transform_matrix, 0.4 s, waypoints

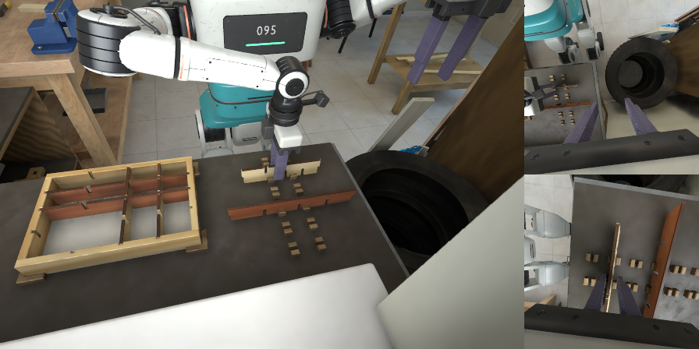R 370 -18 42, 0 0 -100, 100 -4 0, 25. L 403 271 298, 1 0 -100, -1 100 0, 63. Base. Camera 823 -205 576, -63 21 -75, 26 96 5
right matrix: 0.041 0.999 -0.001 0.370 0.999 -0.041 -0.004 -0.018 -0.004 -0.001 -1.000 0.042; gripper: 0.025
left matrix: -1.000 -0.006 0.006 0.403 -0.006 1.000 -0.004 0.271 -0.006 -0.004 -1.000 0.298; gripper: 0.063
base: 0.000 0.000 0.000

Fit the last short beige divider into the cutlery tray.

right matrix: 0.034 0.999 0.006 0.370 0.999 -0.034 -0.003 -0.018 -0.003 0.006 -1.000 0.043; gripper: 0.000
left matrix: -1.000 -0.008 0.009 0.403 -0.008 1.000 -0.004 0.271 -0.009 -0.004 -1.000 0.298
